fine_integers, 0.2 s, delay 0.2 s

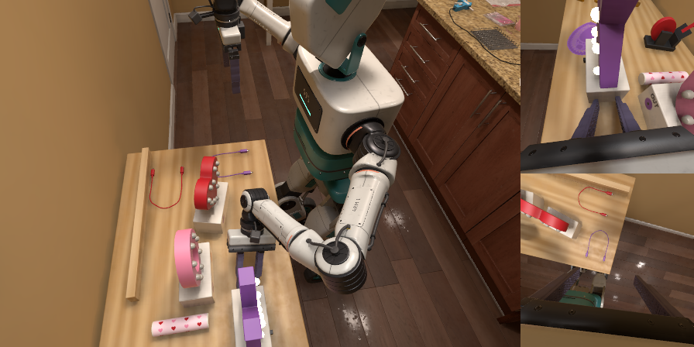R 335 -163 355, 0 0 -100, 0 -100 0, 128. L 416 377 41, 23 58 -78, 97 -11 21, 39. Base. Camera 451 632 927, -15 -57 -80, -97 25 1
33530,-16337,35491,-31400,14,8,12800,41572,37674,4123,-19655,-18884,-8751,3885,0,0,0

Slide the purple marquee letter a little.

33501,-16835,35500,-31415,12,8,12800,41354,37949,4182,-19382,-18939,-8809,3886,-22,4,1
